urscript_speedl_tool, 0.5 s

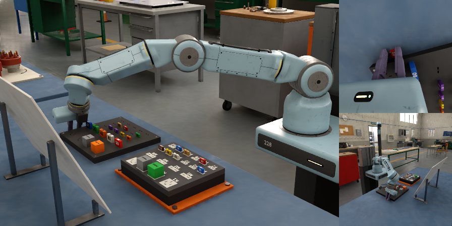R -311 522 1294, -20 91 35, 87 0 49, 18. Base. Camera 537, -1 35 94, 100 2 0

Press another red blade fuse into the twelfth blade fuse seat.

speedl(in_tool([0.014, 0.010, -0.022, -0.02, 0.00, 0.05]), a=5)
rq_move(255)
set_base([0.000, 0.000, 0.000])
